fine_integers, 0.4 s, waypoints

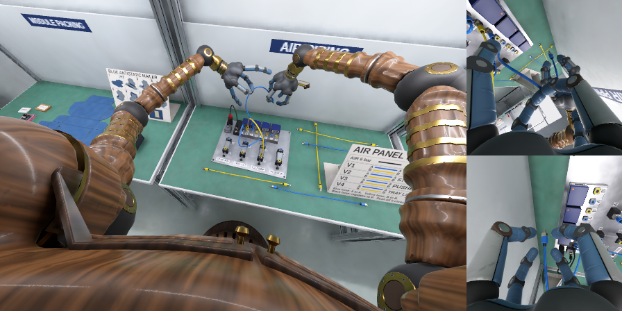R 895 -25 242, 21 21 -95, -74 68 -1, 50, tips 0 -36 177, 34 0 177, 0 34 177, -33 0 177. L 837 102 316, 15 -81 -57, 97 22 -6, 0, tips 0 6 163, 115 0 177, -1 -11 164, -116 0 177. Base. Camera 105 19 870, 48 13 -87, 25 -97 0
89528,-2549,24196,-11525,26114,1631,5010,0,-3560,17730,3356,27,17707,-26,3410,17686,-3337,1,17724,83674,10187,31603,14058,18258,-8036,0,0,632,16339,11539,33,17657,-88,-1061,16370,-11566,8,17654,0,0,0

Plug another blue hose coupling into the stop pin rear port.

89832,-1352,22754,-11513,26069,1597,5427,0,-3726,17836,3705,27,17884,-26,3675,17864,-3694,2,17903,83621,10189,31628,14061,18243,-8033,0,0,-1131,14587,11529,33,17660,25,1676,13783,-11534,8,17668,15,5,0
